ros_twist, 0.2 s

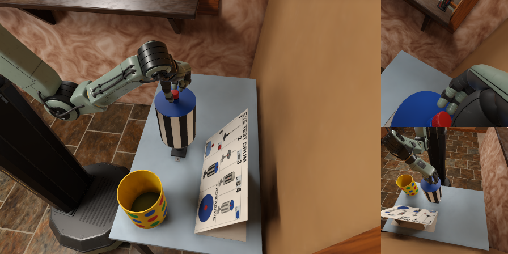R 540 207 1132, 1 0 -100, 8 100 0, 40, tips 20 27 149, 31 86 150, 8 86 150, -13 48 79. Camera 760 -339 1715, -17 57 -80, 96 27 -1

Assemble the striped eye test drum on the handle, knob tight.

twist: {linear: {x: -0.004, y: -0.003, z: 0.000}, angular: {x: -0.05, y: 0.00, z: 0.10}}
gripper: {position: 0.040}
thumb: {thumb_x: 0.000, thumb_y: 0.000, thumb_z: 0.000}
index: {index_x: 0.000, index_y: 0.000, index_z: 0.000}
middle: {middle_x: 0.000, middle_y: 0.000, middle_z: 0.000}
ring: {ring_x: 0.000, ring_y: 0.000, ring_z: 0.000}
